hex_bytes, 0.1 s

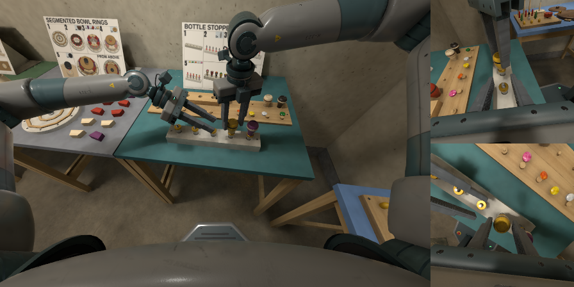R 62 367 359, 0 100 0, 94 0 33, 50. L -14 379 369, 84 53 -11, -13 0 -99, 42. Base. Camera 471, 0 80 59, 100 0 0

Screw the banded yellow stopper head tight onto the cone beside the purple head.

8048027F97E87F85469BE800800800800800800ABA800800800
